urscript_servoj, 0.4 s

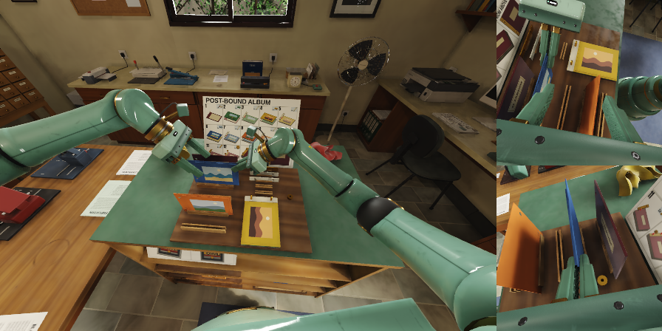R joints 48 21 -43 85 -125 77 -64, 536 -13 140, 16 77 -62, 98 -21 0, 4. L joints 88 39 -84 91 -87 81 -78, 480 84 231, -13 -61 -78, -98 20 1, 69. Torso joints 407. Base. Head -7 46. Camera 125 -9 570, 69 -8 -72, -12 -99 0
servoj([0.8354, 0.3663, -0.7478, 1.4814, -2.1815, 1.3423, -1.1139]) # right
rq_move(245) # right
servoj([1.5300, 0.6889, -1.4648, 1.5959, -1.5172, 1.4086, -1.3662]) # left
rq_move(94) # left
set_torso([0.407])
set_base([0.000, 0.000, 0.0000])
set_head([-0.1208, 0.7977])

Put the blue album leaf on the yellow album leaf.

servoj([0.7572, 0.5650, -0.6127, 1.6496, -2.0768, 1.4710, -1.0157]) # right
rq_move(254) # right
set_head([-0.1217, 0.7992])
